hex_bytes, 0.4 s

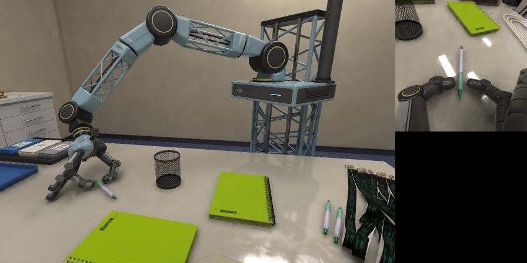R -314 351 591, 46 67 -58, -70 -13 -71, 22, tips 0 -24 157, 30 125 157, 0 22 160, -30 125 157. Camera 361, 0 30 96, 100 2 0

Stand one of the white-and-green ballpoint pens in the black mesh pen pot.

7FF8007FE800800800ECD80083E8068008008008007AB7FC800800800
